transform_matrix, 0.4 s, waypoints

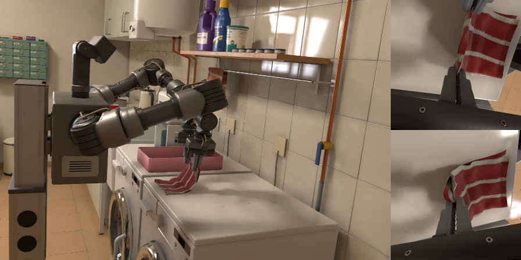R 498 -51 949, -5 19 -98, -100 -1 5, 4. L 497 54 950, -5 -18 -98, -100 0 5, 4. Base. Camera -46 -1429 1375, 35 92 -18, 94 -34 8
right matrix: -0.005 -0.998 -0.055 0.498 -0.982 -0.006 0.188 -0.051 -0.188 0.055 -0.981 0.949; gripper: 0.004
left matrix: 0.013 -0.999 -0.050 0.497 -0.984 -0.004 -0.179 0.054 0.179 0.051 -0.983 0.950; gripper: 0.004
base: 0.000 0.000 0.000

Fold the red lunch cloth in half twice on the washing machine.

right matrix: -0.002 -0.999 -0.041 0.503 -0.982 -0.005 0.191 -0.051 -0.191 0.040 -0.981 0.946; gripper: 0.000
left matrix: 0.011 -0.999 -0.035 0.503 -0.984 -0.005 -0.176 0.054 0.176 0.037 -0.984 0.947; gripper: 0.005
